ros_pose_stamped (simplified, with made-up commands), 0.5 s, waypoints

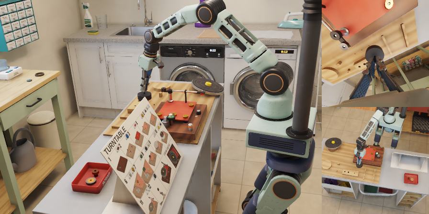R 687 -123 168, 28 -2 -96, 9 100 0, 6. Base. Camera -154 1291 803, 43 -80 -42, -89 -45 -6
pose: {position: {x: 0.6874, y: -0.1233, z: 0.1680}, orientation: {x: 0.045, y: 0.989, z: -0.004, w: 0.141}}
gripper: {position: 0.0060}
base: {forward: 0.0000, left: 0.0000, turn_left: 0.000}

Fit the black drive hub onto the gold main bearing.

pose: {position: {x: 0.5365, y: -0.0689, z: 0.1849}, orientation: {x: 0.045, y: 0.990, z: -0.004, w: 0.134}}
gripper: {position: 0.0000}
base: {forward: 0.0001, left: -0.0003, turn_left: 0.000}
